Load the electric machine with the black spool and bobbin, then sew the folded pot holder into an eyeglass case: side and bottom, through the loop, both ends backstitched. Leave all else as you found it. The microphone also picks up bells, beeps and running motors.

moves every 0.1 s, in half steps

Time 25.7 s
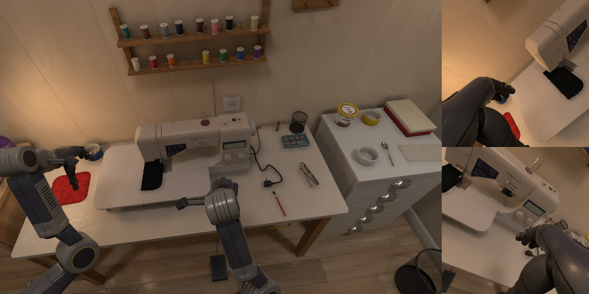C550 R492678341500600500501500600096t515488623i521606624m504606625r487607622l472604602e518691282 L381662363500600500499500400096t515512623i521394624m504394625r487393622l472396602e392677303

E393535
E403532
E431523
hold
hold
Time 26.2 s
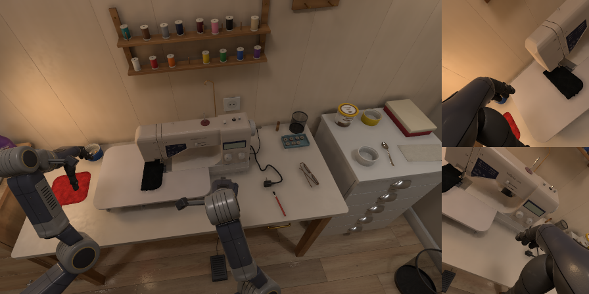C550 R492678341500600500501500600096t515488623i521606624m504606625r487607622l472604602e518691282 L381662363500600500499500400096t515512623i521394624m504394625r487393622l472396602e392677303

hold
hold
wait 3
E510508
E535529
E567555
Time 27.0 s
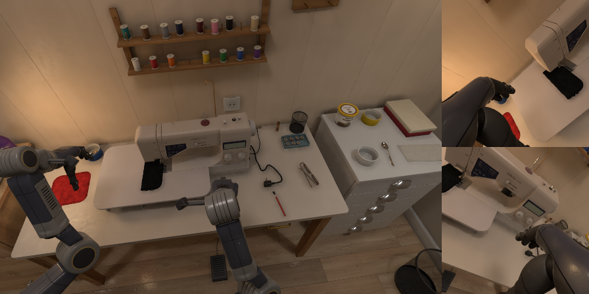C550 R492678341500600500501500600096t515488623i521606624m504606625r487607622l472604602e518691282 L381662363500600500499500400096t515512623i521394624m504394625r487393622l472396602e392677303

E593576
E601582
E588571
E557547
hold
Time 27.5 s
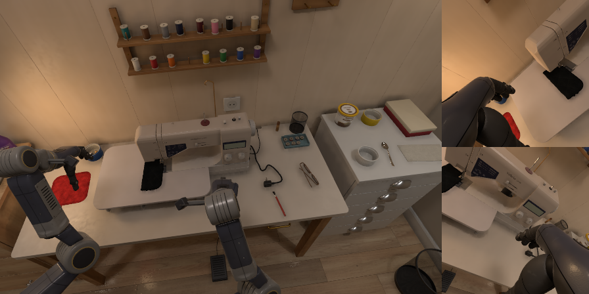C550 R492678341500600500501500600096t515488623i521606624m504606625r487607622l472604602e518691282 L381662363500600500499500400096t515512623i521394624m504394625r487393622l472396602e392677303

hold
hold
hold
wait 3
R497494496 L498494498
R497486496e500488500 L498486498e500488500
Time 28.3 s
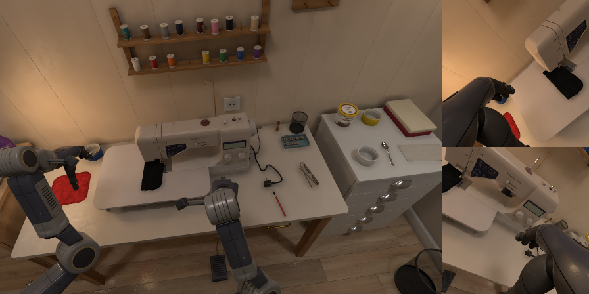C550 R492678341500600500501500600096t515488623i521606624m504606625r487607622l472604602e518691282 L381661363500600500499500400096t515512623i521394624m504394625r487393622l472396602e392676303

R498476498e500478500 L498476498e500478500
R498468498e500470500 L497470496e500472500
R498460498e498464502 L497462496e498464500
R498452498e499456504 L498452498e496456503
R497450496e498454502 L498450498e496452501
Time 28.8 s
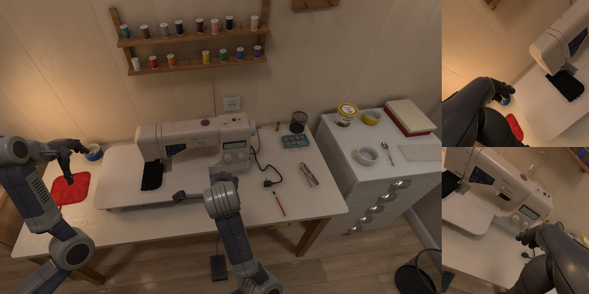C550 R492668341500600500501500600096t515488623i521606624m504606625r487607622l472604602e518681282 L381652363500600500499500400096t515512623i521394624m504394625r487393622l472396602e391667304

R497456496e498460502 L497458496e500458500
R498460498e498464500 L497462496e500462500
R498458498e500460500 L498458498e500460500
R498456498e500458500 L498456498e498456500
R499462496e500464500 L497462496e500464500
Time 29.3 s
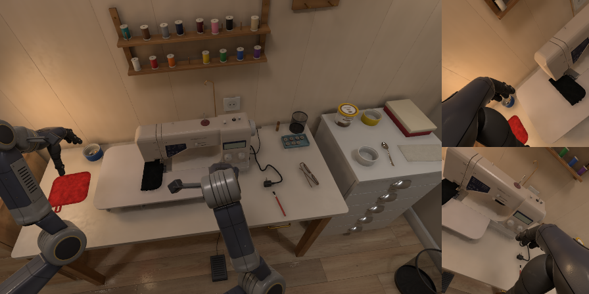C550 R492656341500600500501500600096t515488623i521606624m504606625r487607622l472604602e518669282 L381640363500600500499500400096t515512623i521394624m504394625r487393622l472396602e391655304

R497462496e500464500 L497462496e500466500
R498460498e500462500 L498462498e500462500
R498460498e498464502 L498462498e498462500
R498466498e498468502 L497466496e498468500
R498468498e498470500 L497468496e498470500
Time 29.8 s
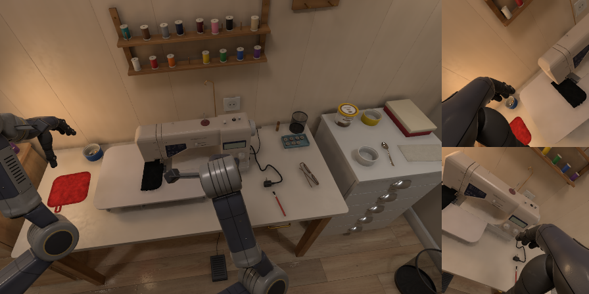C550 R492646341500600500501500600096t515488623i521606624m504606625r487607622l472604602e518660282 L381630363500600500499500400096t515512623i521394624m504394625r487393622l472396602e391645303

R497462496e500464500 L498462498e498464502
R497460496e500462500 L498460498e500462500
R497462496e500464500 L495462497e500464500
R498460498e498462502 L497462496e500462500
R498460498e498464502 L498462498e500464500
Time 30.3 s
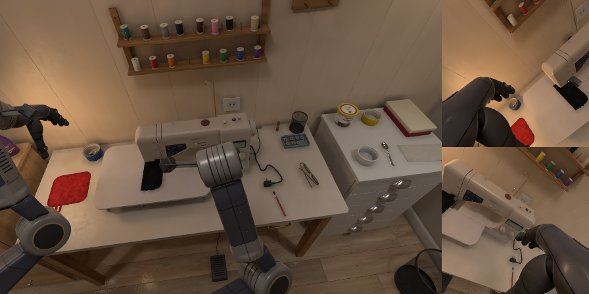C550 R492637341500600500501500600096t515488623i521606624m504606625r487607622l472604602e518649282 L381621363500600500499500400096t515512623i521394624m504394625r487393622l472396602e391635304

R498460498e498464500 L498462498e500462500
R497458496e500460500 L497458496e498460500
R497462496e500464500 L497462496e498464500
R497466496e498468500 L497466496e498468500
R498460498e498462502 L497462496e500462500
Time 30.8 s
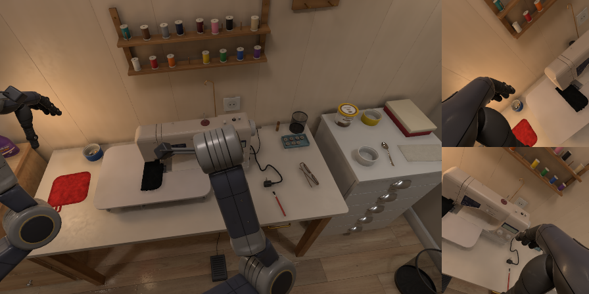C550 R492626341500600500501500600096t515488623i521606624m504606625r487607622l472604602e518639282 L381609363500600500499500400096t515512623i521394624m504394625r487393622l472396602e391625304

R498462498e498464500 L498464498e500464500
R497464496e500466500 L498464498e500464500
R497466496e500468500 L495466497e498468502
R498470498e500472498 L497472496e500472500
R496480499e500480498 L497480496e502482500
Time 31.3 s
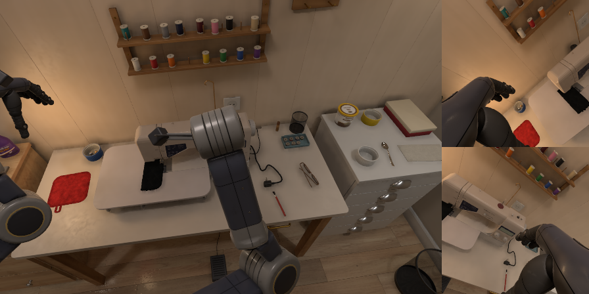C550 R492616341500600500501500600096t515488623i521606624m504606625r487607622l472604602e518630282 L381600363500600500499500400096t515512623i521394624m504394625r487393622l472396602e392615304

hold
R497496496
L498498498
hold
hold
E500499
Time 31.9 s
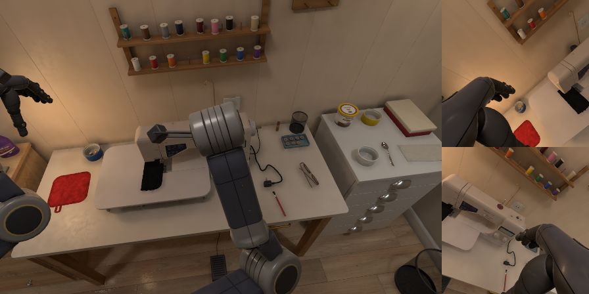C550 R492616341500600500501500600096t515488623i521606624m504606625r487607622l472604602e518629282 L381599363500600500499500400096t515512623i521394624m504394625r487393622l472396602e392614303

E495486
E485460
R498498498 E475433
E470418
E472426
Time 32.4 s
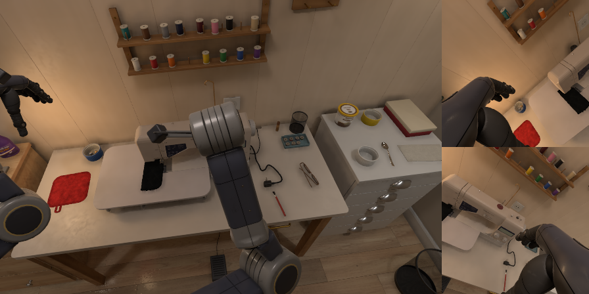C550 R492615341500600500501500600096t515488623i521606624m504606625r487607622l472604602e518629282 L381599363500600500499500400096t515512623i521394624m504394625r487393622l472396602e392614303

E482452
hold
hold
hold
hold
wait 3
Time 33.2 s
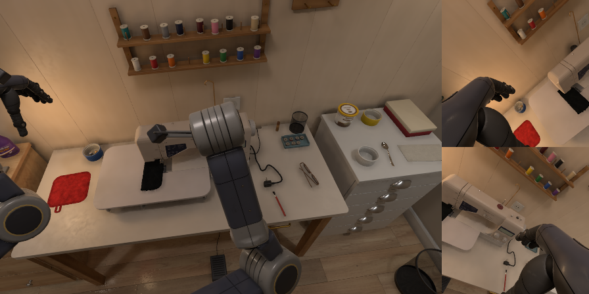C550 R492615341500600500501500600096t515488623i521606624m504606625r487607622l472604602e518629282 L381599363500600500499500400096t515512623i521394624m504394625r487393622l472396602e392614303

B500497500
B501492501
B502486502
B503481502
B503476503
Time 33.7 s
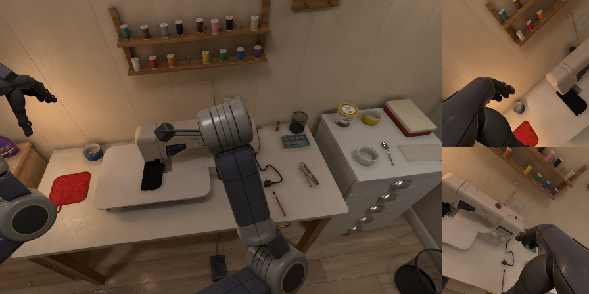C550 R495615341500600500500500600096t515488623i521606624m504606625r487607622l472604602e523629283 L384599363500600500500500400096t515512623i521394624m504394625r487393622l472396602e397614304

B504471503
B504467504
B505463505
B506458505
B506454505
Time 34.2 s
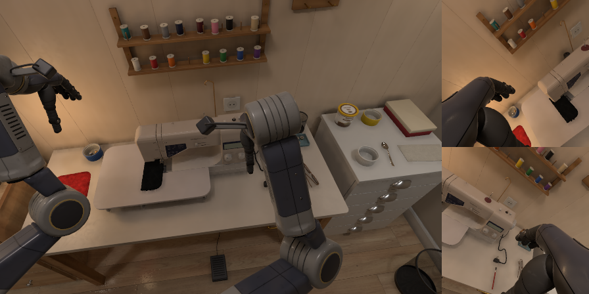C550 R512615345500600500499500600096t515488623i521606624m504606625r487607622l472604602e542629287 L400599365500600500501500400096t515512623i521394624m504394625r487393622l472396602e415614306

B506451506
B507448506
B508445506
B508442507
B508440507
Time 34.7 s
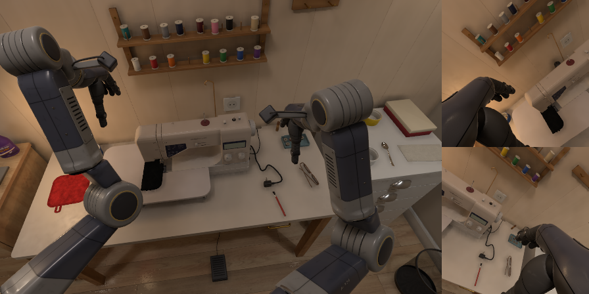C550 R541615352500600500496500600096t515488623i521606624m504606625r487607622l472604602e570629295 L428599369500600500504500400096t515512623i521394624m504394625r487393622l472396602e442614311

B508439507
B508438507
B509437508
B509437508
B509437507
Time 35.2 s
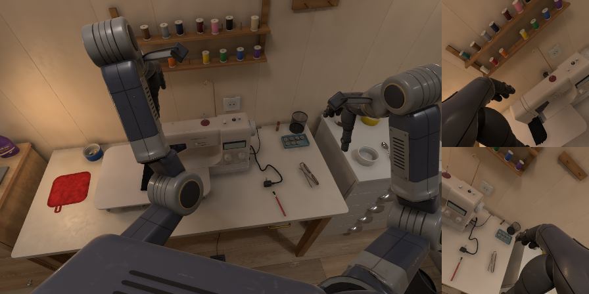C550 R572615361500600500493500600096t515488623i521606624m504606625r487607622l472604602e602629304 L459599375500600500507500400096t515512623i521394624m504394625r487393622l472396602e474614316

B508437507
B508439507
B508441507
B508442507
B508444507
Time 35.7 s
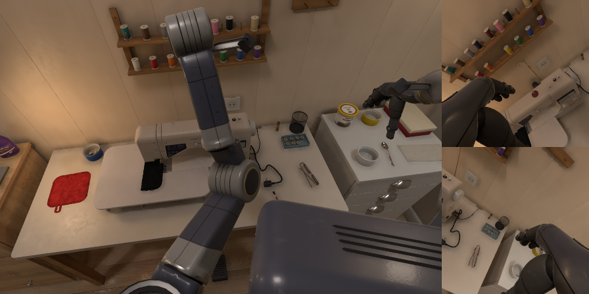C550 R602615370500600500491500600096t515488623i521606624m504606625r487607622l472604602e633628314 L489599381500600500509500400096t515512623i521394624m504394625r487393622l472396602e505614323

B507447506
B506451506
B506454506
B506458505
B505462504
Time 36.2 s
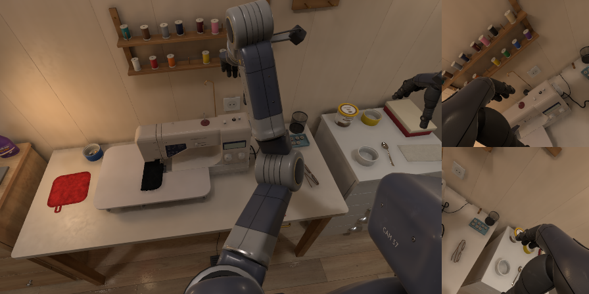C550 R625615378500600500489500599096t515488623i521606624m504606625r487607622l472604602e658628323 L512599386500600500512500401096t515512623i521394624m504394625r487393622l472396602e530614329

B504467504
B504471503
B504476503
B503481502
B501487502
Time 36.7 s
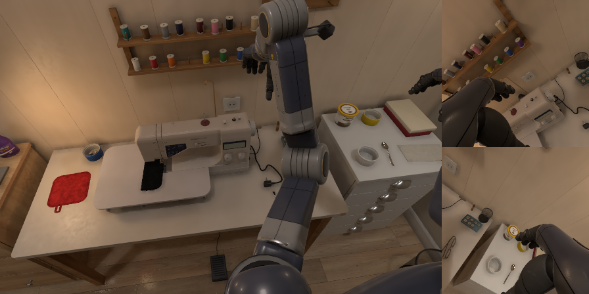C550 R638616383500600500487500599096t515488623i521606624m504606625r487607622l472604602e672628328 L525599390500600500513500401096t515512623i521394624m504394625r487393622l472396602e543614332

B501492501
hold
B505499500
B512500500
B522500500
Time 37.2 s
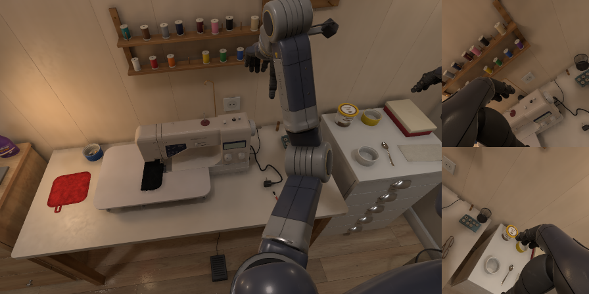C550 R639615384500600500487500599096t515488623i521606624m504606625r487607622l472604602e673628331 L526599390500600500513500401096t515512623i521394624m504394625r487393622l472396602e545614335

B530500500
B538500500
B543500500
B547500501
B549500501
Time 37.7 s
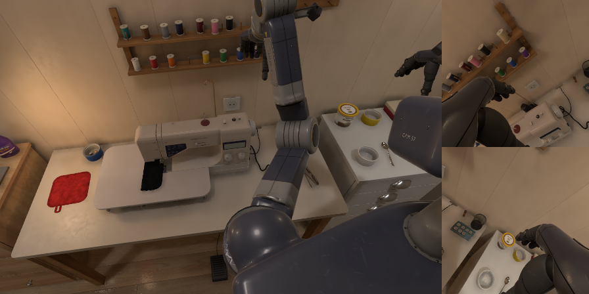C550 R637616407500600500487500599096t515488623i521606624m504606625r487607622l472604602e670629352 L523599414500600500513500401096t515512623i521394624m504394625r487393622l472396602e542614356

B550500500
B549500500
B547500500
B542500500
B536500500
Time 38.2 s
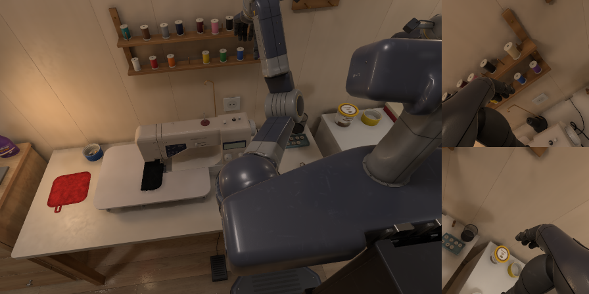C550 R633616433500600500487500599096t515488623i521606624m504606625r487607622l472604602e667629378 L520599440500600500513500401096t515512623i521394624m504394625r487393622l472396602e539614382

B529500500
B522500500
B513500500
hold
hold
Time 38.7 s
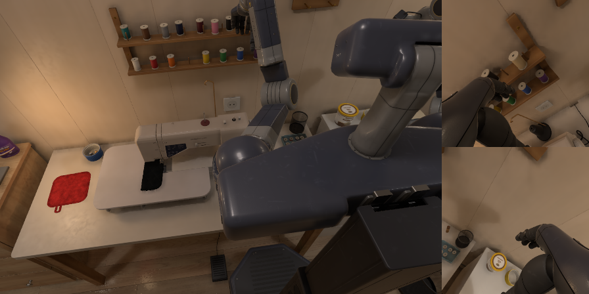C550 R632616443500600500487500599096t515488623i521606624m504606625r487607622l472604602e666628388 L518599450500600500513500401096t515512623i521394624m504394625r487393622l472396602e538614392

B500500500
E512503
E537510
E565517
E581520
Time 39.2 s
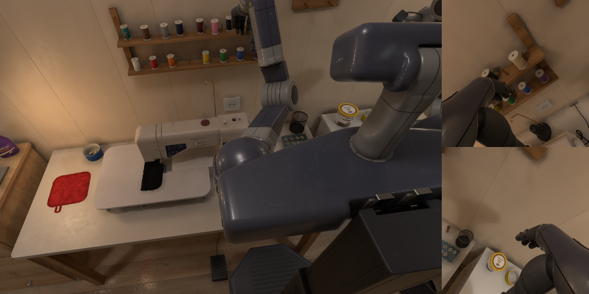C550 R632616443500600500487500599096t515488623i521606624m504606625r487607622l472604602e666628388 L518599450500600500513500401096t515512623i521394624m504394625r487393622l472396602e537614392

E576519
E550512
hold
hold
hold
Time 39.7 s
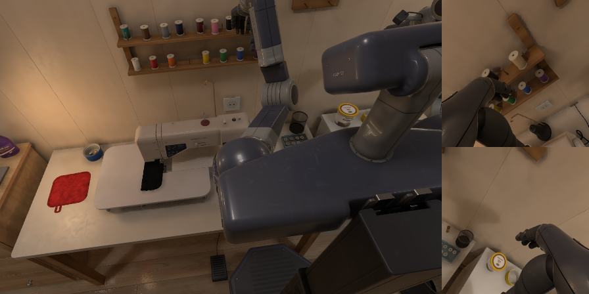C550 R632615443500600500487500599096t515488623i521606624m504606625r487607622l472604602e666629388 L519599449500600500513500401096t515512623i521394624m504394625r487393622l472396602e537614392

hold
hold
hold
hold
R498488498e500492502 L499490496e500492502
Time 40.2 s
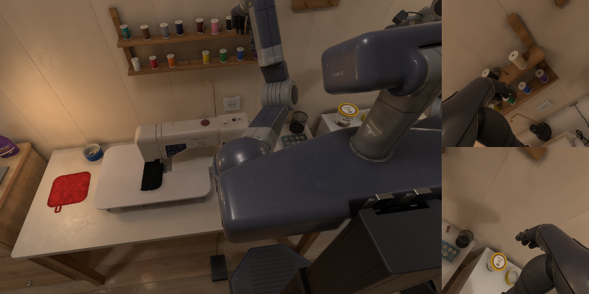C550 R632615443500600500487500599096t515488623i521606624m504606625r487607622l472604602e666629388 L518599449500600500513500401096t515512623i521394624m504394625r487393622l472396602e537614392

R498474498e500476502 L498476498e500476502
R497460495e500462502 L497460497e498460502
R497452495e497456503 L497452495e496454501
R497454497e497456503 L497454495e498456502
R497454497e498456502 L497454497e500456500
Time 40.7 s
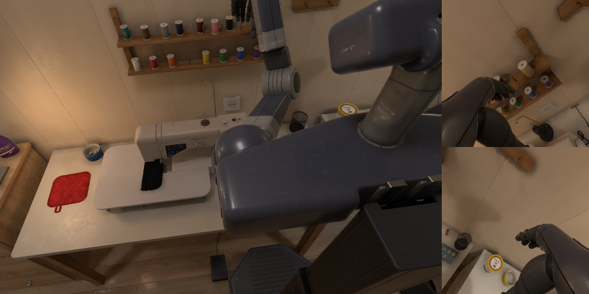C550 R632604443500600500487500599096t515488623i521606624m504606625r487607622l472604602e666618389 L518587449500600500513500401096t515512623i521394624m504394625r487393622l472396602e537604392

R498454498e500456502 L497454497e500454500
R498460498e500462500 L498460498e500462500
R499460496e500462500 L498462498e500464502
R499464496e500464500 L497464495e502464502
R497476497e500476498 L497476495e502476500
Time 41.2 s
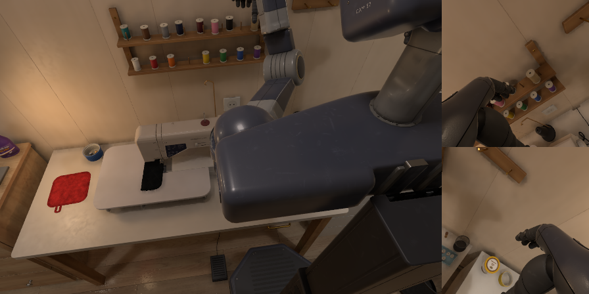C550 R632593443500600500487500599096t515488623i521606624m504606625r487607622l472604602e666607388 L518577449500600500513500401096t515512623i521394624m504394625r487393622l472396602e537593392

hold
hold
R498498498
hold
hold
hold
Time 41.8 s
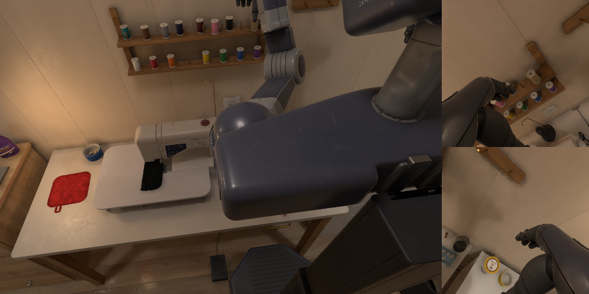C550 R632593443500600500487500599096t515488623i521606624m504606625r487607622l472604602e666606388 L519577450500600500513500401096t515512623i521394624m504394625r487393622l472396602e537592392

Li499500500m500513500r500505501
Li497500500m500539491r500528499l501515506
Li495500500m501556468r501560477l505546502
Li495500500m502544454r502557452l507562477
Lm502521461r505531449l506545454
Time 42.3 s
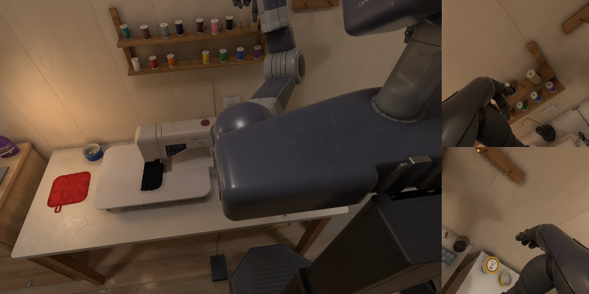C550 R632593443500600500487500599096t515488623i521606624m504606625r487607622l472604602e666606388 L519577449500600500513500401074t515512623i516395624m505452594r489454597l475445602e537592392

Lm501505481l504516459
Ll501501482
hold
Lm500500499r500500499l501500498
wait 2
Ll500500499
L497500497500498498500t500494502i500512502l500499499
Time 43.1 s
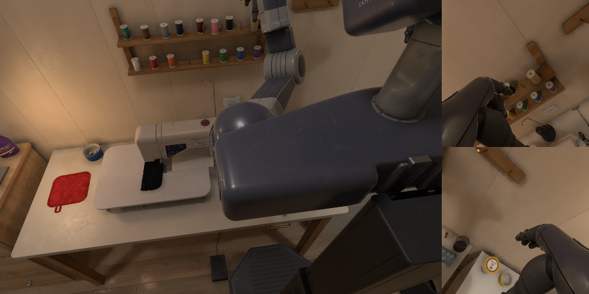C550 R632593443500600500487500599096t515488623i521606624m504606625r487607622l472604602e666606388 L519577449500600500513500401072t515512623i515395624m506457574r490460566l479462561e537592392

L494500501503492497500t500488502i500517502
L491500504505488497500t500489501i500515501e511502494
L493500505507486497500t500489500i500511500e518500492
L493502503507486495500t500491499i500511500e516500493
L493502503507484495500t500490500i500511500e511506494
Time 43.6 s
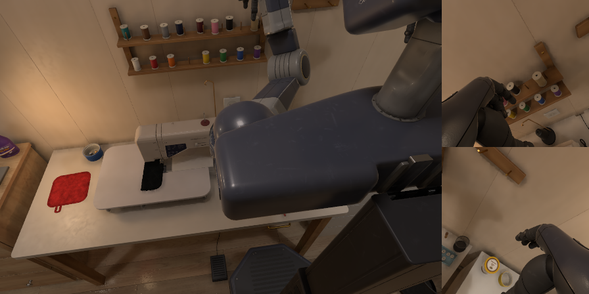C550 R632593443500600500487500599096t515488623i521606624m504606625r487607622l472604602e666606388 L518577451502600504522503403047t515497625i515415626m506457574r490460566l479461560e541592391

L493500503505484495500t500489500i500504500e514500493
L491500504505484495500t500489500i500504500e519494490
L491500504507482495500t500493500i501509499m500500499r500500499l500500499e524498485
L491502504508480493500t500501500i500502500m500499500e519502488
L490500506510480494500t500499500i500502500m500500501e509504496
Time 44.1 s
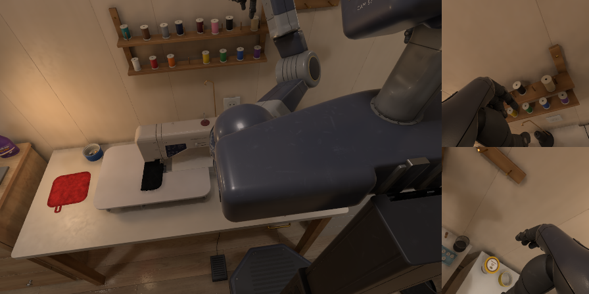C550 R632593443500600500487500599096t515488623i521606624m504606625r487607622l472604602e666606388 L516578453507599510538507408026t515483625i516428625m506457574r490460566l479461559e546592388

L490502506510478494500t500498500i500497500m500500501
L490504506508478493500i500498500r500500501l500500501
L490504508508478493500
L490502510510476494500
L490502508510474492500
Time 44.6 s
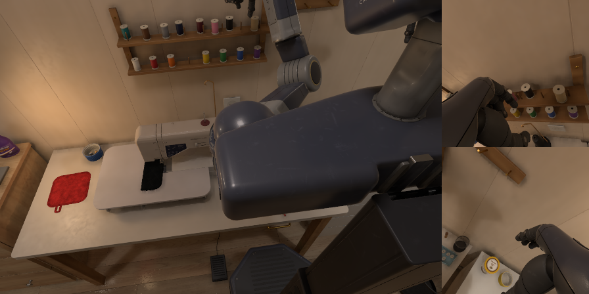C550 R632593443500600500487500599096t515488623i521606624m504606625r487607622l472604602e666606388 L514578457509598520557511419027t515482625i515425625m506456575r490460566l478461560e547595388

L490502508510474492500
L490502508512474492500
L490502508512474492500
L488502508510474492500
L488504508510474492500
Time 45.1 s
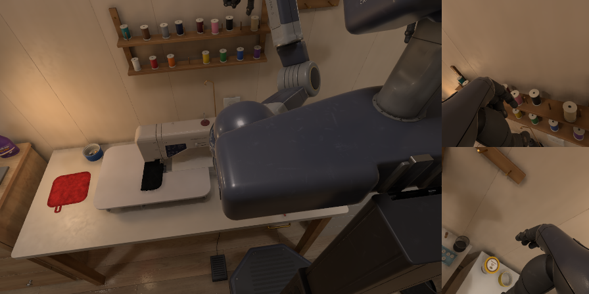C550 R632593443500600500487500599096t515488623i521606624m504606625r487607622l472604602e666606388 L512579460510594532576514437026t515482625i515425625m506456575r490460566l478461560e547599387

L490504510510474492500
L492502510510474492500
L490502508510474492500
L490502508510474492500
L490502508510474492500
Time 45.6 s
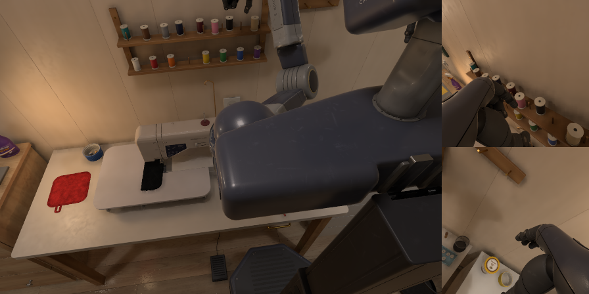C550 R632593443500600500487500599096t515488623i521606624m504606625r487607622l472604602e666606388 L509580464507589545592512462026t515482625i515425625m506456575r490460566l478461560e546601388

L490502508510476494500
L490502506510478494500
L492502507510478494500
L492502507508480493500
L492502507508480493500
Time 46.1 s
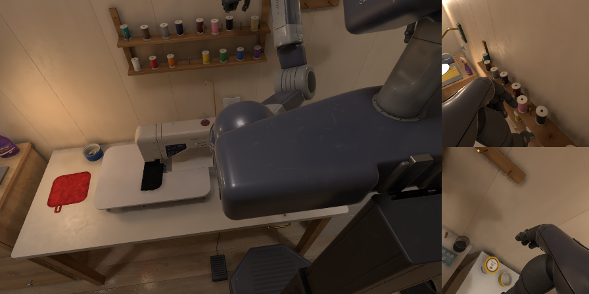C550 R632593443500600500487500599096t515488623i521606624m504606625r487607622l472604602e666606388 L508581468502585553598508483026t515482625i515425625m506456575r490460566l478461560e545601388

L490500506508482493500
L492500507507484495500e500490502
L493502505507484495500
L495502503505484495500
L493500503505484495500
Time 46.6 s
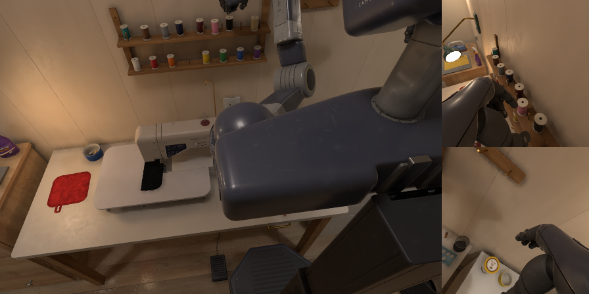C550 R632593443500600500487500599096t515488623i521606624m504606625r487607622l472604602e666606388 L506581470497581558600504500026t515482625i515425625m506456575r490460566l478461560e544600389

L493500505505486495500
L493502505505486495500
L493502503505488495500
hold
hold
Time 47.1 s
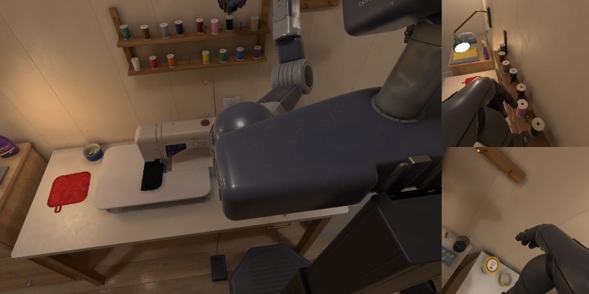C550 R632593443500600500487500599096t515488623i521606624m504606625r487607622l472604602e666606388 L505582472493579561599500511026t515482625i515425625m506456575r490460566l478461560e543598390

L497498495
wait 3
L495498495
hold
hold
L497500495
hold
